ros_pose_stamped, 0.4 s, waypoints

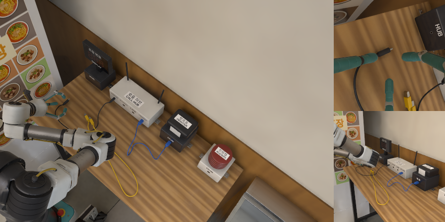R 460 139 56, 71 -3 -71, 33 -87 36, 49, tips 0 -30 200, 27 15 200, -28 16 200. Base. Camera -18 -569 1335, 48 18 -86, 49 -86 10
pose: {position: {x: 0.4596, y: 0.1390, z: 0.0561}, orientation: {x: 0.895, y: 0.231, z: 0.366, w: 0.109}}
gripper: {position: 0.0490}
thumb: {thumb_x: 0.0000, thumb_y: -0.0297, thumb_z: 0.1996}
index: {index_x: 0.0268, index_y: 0.0154, index_z: 0.1995}
middle: {middle_x: -0.0279, middle_y: 0.0159, middle_z: 0.1996}
base: {forward: 0.0000, left: 0.0000, turn_left: 0.000}

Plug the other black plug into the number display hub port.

pose: {position: {x: 0.4746, y: 0.1612, z: 0.0589}, orientation: {x: 0.866, y: 0.215, z: 0.433, w: 0.126}}
gripper: {position: 0.0263}
thumb: {thumb_x: 0.0000, thumb_y: -0.0180, thumb_z: 0.1975}
index: {index_x: 0.0134, index_y: 0.0077, index_z: 0.1968}
middle: {middle_x: -0.0134, middle_y: 0.0079, middle_z: 0.1969}
base: {forward: 0.0000, left: -0.0001, turn_left: 0.000}
